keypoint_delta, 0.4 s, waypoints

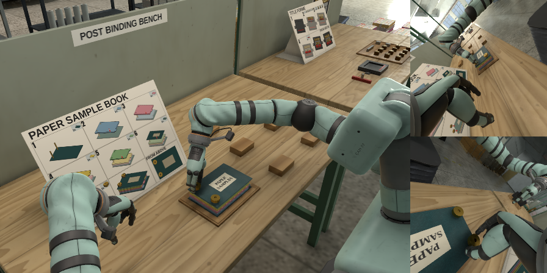R -18 647 733, 0 100 0, -35 0 -94, 18, tips 13 17 105, 12 60 106, 6 36 62. L -173 582 511, 0 100 1, -44 0 -90, 29, tips 12 -11 105, 13 -67 105, 5 -37 62. Base. Camera 711, 1 55 84, 100 -1 0

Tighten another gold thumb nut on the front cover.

R500500501495501483506501518t500509500i501491500m500500499 L500500500498500496502500504t500500500i500500500m500500499 B500500500
